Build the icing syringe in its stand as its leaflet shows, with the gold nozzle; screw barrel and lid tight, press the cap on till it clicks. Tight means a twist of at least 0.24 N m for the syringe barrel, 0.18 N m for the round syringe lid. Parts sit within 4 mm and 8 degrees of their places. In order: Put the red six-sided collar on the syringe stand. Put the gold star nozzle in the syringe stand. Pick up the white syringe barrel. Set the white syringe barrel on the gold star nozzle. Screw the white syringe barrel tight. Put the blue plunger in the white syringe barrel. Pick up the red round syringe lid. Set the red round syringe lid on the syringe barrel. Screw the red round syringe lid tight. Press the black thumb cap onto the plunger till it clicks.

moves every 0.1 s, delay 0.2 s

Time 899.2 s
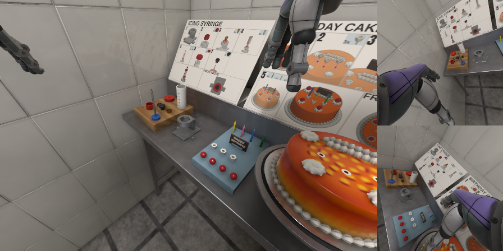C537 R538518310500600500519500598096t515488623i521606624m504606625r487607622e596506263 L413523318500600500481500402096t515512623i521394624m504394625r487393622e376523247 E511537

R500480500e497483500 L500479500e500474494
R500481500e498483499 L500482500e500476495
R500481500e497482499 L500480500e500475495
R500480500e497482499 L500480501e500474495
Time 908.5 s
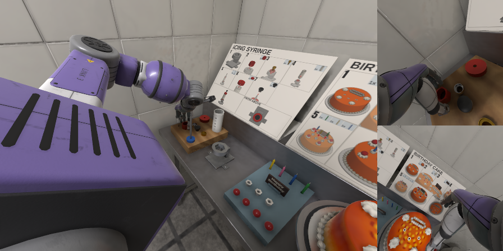C536 R590520258500600500585500553096t515488623i521606624m504606625r487607622e594510185 L497601392500600500543500410052t515486624i524419626m506420625r490460566e446521338 E558535

Lt500495500i500505500m500505500
hold
Li500505500m500505500
Lt500496500i500506500m501505500
Lt500496500i500506500m501505500
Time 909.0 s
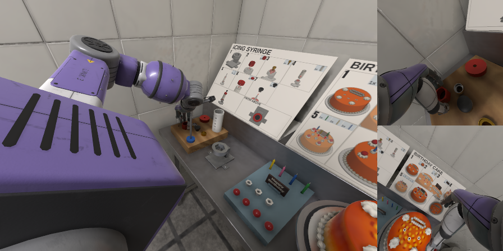C536 R590520258500600500585500553096t515488623i521606624m504606625r487607622e594510185 L497601392500600500543500410045t515483624i524423626m506423625r490460566e446521338 E558535

Li500506500m500505500
Lt500496500i500506500m500505500
Lt500496500i500506500m500505500
Lt500501500i500502500m500505500
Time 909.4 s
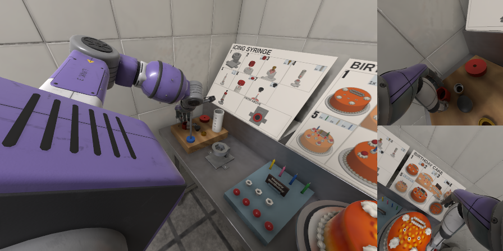C536 R590520258500600500585500553096t515488623i521606624m504606625r487607622e594510185 L497601392500600500543500410034t515479624i524430626m506430625r490460566e446521338 E558535

Lt500497499i500503499m500501499
Lt500489498i499505498m500503498r500500498
Lt501481496i499508498m500505498r500500497
L500494500t502481496i499508498m499507498
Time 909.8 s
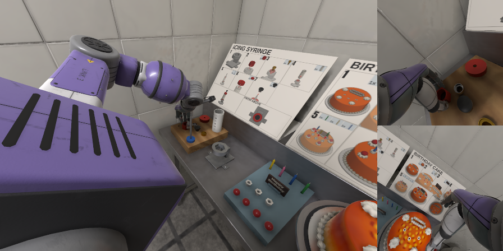C536 R590520258500600500585500553096t515488623i521606624m504606625r487607622e594510185 L497601392500600500543500410032t515480625i524433626m506433626r490460566e446521338 E558535

L500482499i499509498m499508498r500500497
L502468496i498510497m499509497r500500497
L506458492
L510457486500502500500r500499497
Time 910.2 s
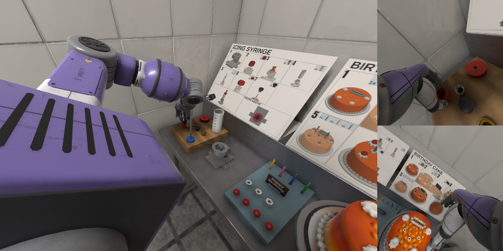C536 R590520258500600500585500553096t515488623i521606624m504606625r487607622e594510185 L497597392500600500543500410029t515477624i524433626m506432625r490460563e445521337 E558535

L514464480500505500500
L515477479500510500500
L515487481500515500500r500499498
L514494482499518501500
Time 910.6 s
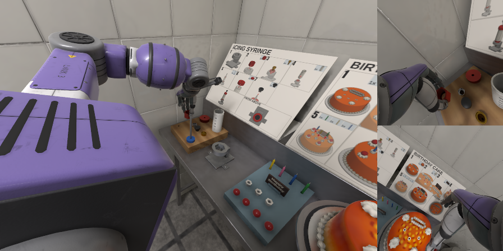C536 R590520258500600500585500553096t515488623i521606624m504606625r487607622e594510185 L502579385500600501538500407029t515477624i523433625m506433625r490459559e441518335 E558535

L516497480499518500500
L519499477500519500500r500499498
L522501474500519500500
L523502472500519500500
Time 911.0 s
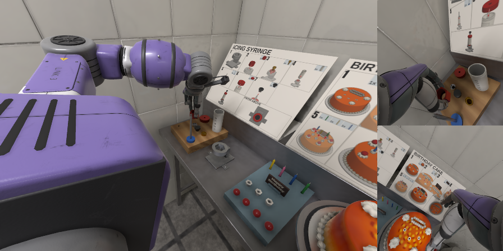C536 R590520258500600500585500553096t515488623i521606624m504606625r487607622e594510185 L508577378500600500516500401029t515477624i523433625m506433625r490458557e438520334 E558535

L522502472499518500500
L523502471499519500500
L523503471499519500500
L520503474500518499500
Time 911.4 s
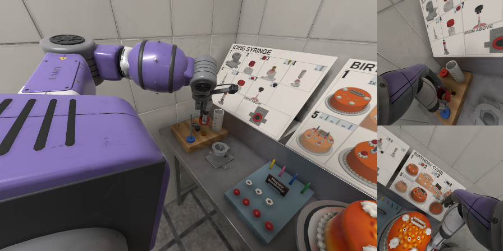C536 R590520258500600500585500553096t515488623i521606624m504606625r487607622e594510185 L517577366500600500488500401029t515477624i523433625m506433625r490457555e439519335 E558535

L516503480500518499500
L513509484500515499500t501482496
L514519483499509500500
L513525485499504500500
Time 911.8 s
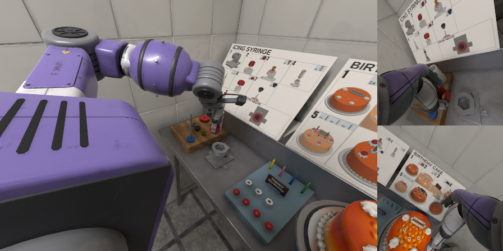C536 R590520258500600500585500553096t515488623i521606624m504606625r487607622e594510185 L526578355500600501461500408029t515477624i523433625m506433625r490457555e441517335 E558535

L508525491
L503519496500501499500
L500509499
hold
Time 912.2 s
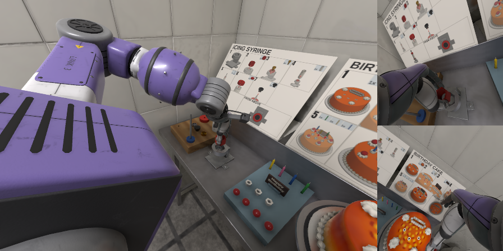C536 R590520258500600500585500553096t515488623i521606624m504606625r487607622e594510185 L530588350499600500453500412029t515477624i523433625m506433625r490457555e448514336 E558535

hold
hold
L500503501496499495500
L500505502493498490500
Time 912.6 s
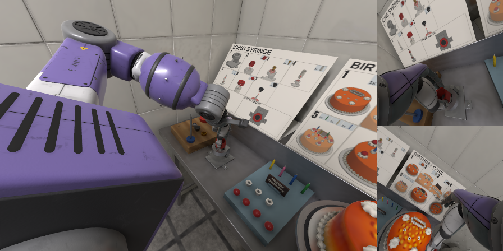C536 R590520258500600500585500553096t515488623i521606624m504606625r487607622e594510185 L531590349500600500453500412029t515477624i523433625m506433625r490457555e448515337 E558535

L499505503494498491500
L498504502497499494500
L497502502
L497501502501500501500
